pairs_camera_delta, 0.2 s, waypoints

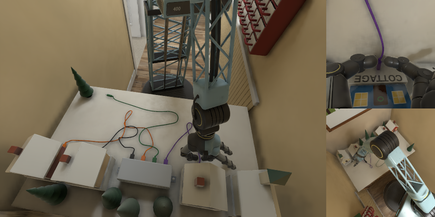R 151 210 631, 6 71 70, 99 2 -11, 10, tips 0 -18 158, 30 124 158, 0 16 160, -30 124 158. Base. Camera 676, 2 -54 -84

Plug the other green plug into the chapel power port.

position x=-20 y=-45 z=+5 rotation rx=+0.3 ry=+0.4 rz=-0.5 grip=+5 thumb thumb_x=+0 thumb_y=-3 thumb_z=+0 index index_x=+0 index_y=+0 index_z=+0 middle middle_x=+0 middle_y=+3 middle_z=+0 ring ring_x=+0 ring_y=+0 ring_z=+0 | base forward=+0 left=+0 turn_left=+0.0
